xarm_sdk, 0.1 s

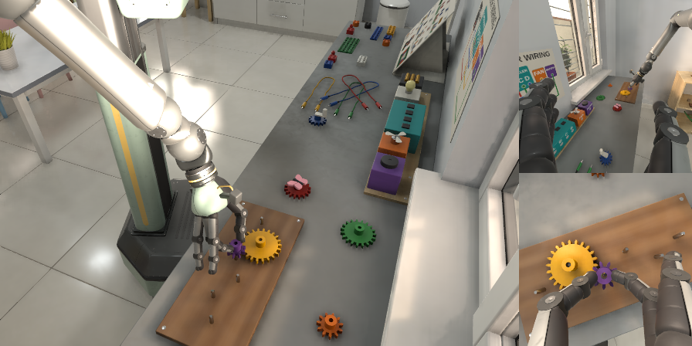R 277 -587 68, 38 -31 -87, -60 -80 3, 16, tips 0 -19 145, 23 84 143, 0 14 146, -23 82 144. L 482 120 412, 3 -100 -7, -99 -2 -12, 126, tips 0 76 145, 23 -74 147, 0 -74 147, -23 -74 147. Camera 349 -1119 714, -3 76 -65, 100 4 0
right.set_servo_cartesian([276.6, -586.8, 68.3, 178.2, -29.3, -35.9])
right.set_gripper_position(107)
right.move_thumb(0.0, -19.2, 144.6)
right.move_index(23.0, 83.7, 143.3)
right.move_middle(0.0, 14.4, 146.3)
right.move_ring(-23.0, 81.8, 143.8)
left.set_servo_cartesian([482.0, 120.4, 412.0, -120.3, -81.9, -148.2])
left.set_gripper_position(850)
left.move_thumb(0.0, 75.8, 144.9)
left.move_index(23.0, -74.1, 146.5)
left.move_middle(0.0, -74.1, 146.5)
left.move_ring(-23.0, -74.1, 146.5)

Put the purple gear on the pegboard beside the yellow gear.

right.set_servo_cartesian([275.9, -587.5, 63.4, 178.1, -29.4, -36.0])
right.set_gripper_position(7)
right.move_thumb(0.0, -7.0, 140.2)
right.move_index(23.0, 87.9, 139.5)
right.move_middle(0.0, -5.2, 137.6)
right.move_ring(-23.0, 81.5, 143.9)
left.set_servo_cartesian([482.3, 120.2, 411.9, -119.9, -81.9, -148.6])
